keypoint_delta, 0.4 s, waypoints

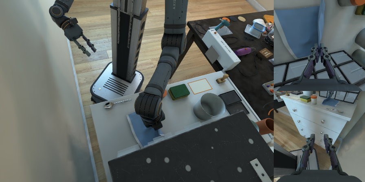R -172 596 550, 71 43 -56, -61 0 -79, 29. L 159 595 169, 34 94 4, 86 -32 39, 4. Camera 1450, 11 87 47, 99 -13 0

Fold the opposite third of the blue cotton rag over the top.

R500500500499500500499500500 L462520486551466522550481519
